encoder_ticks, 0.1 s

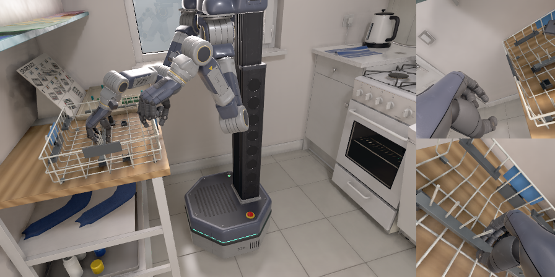R joints -38 52 -15 47 -13 -76 44, 548 165 848, -7 -7 -100, 99 10 -8, 13, tips 15 34 124, 21 62 125, 4 62 125, -12 61 122, -28 59 109. L joints 91 28 -35 128 46 -102 -7, 344 421 1007, 17 0 -98, -95 -26 -17, 17, tips 15 -24 124, 15 -69 125, 6 -43 75, -10 -41 66, -21 -40 59. Torso joints 582. Base. Camera 339 1111 1328, -19 -85 -50, -97 25 -6
1615,2641,1872,2585,1905,1181,2548,13,15,34,124,21,62,125,4,62,125,-12,61,122,-28,59,109,3086,2366,1645,3508,2567,882,1966,17,15,-24,124,15,-69,125,6,-43,75,-10,-41,66,-21,-40,59,582,0,0,2048

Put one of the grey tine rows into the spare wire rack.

1616,2642,1872,2593,1906,1172,2546,0,16,51,118,21,51,122,4,56,123,-12,57,120,-28,59,109,3087,2364,1645,3508,2567,883,1964,17,15,-24,124,15,-69,125,6,-44,75,-10,-41,66,-21,-39,59,582,0,0,2048
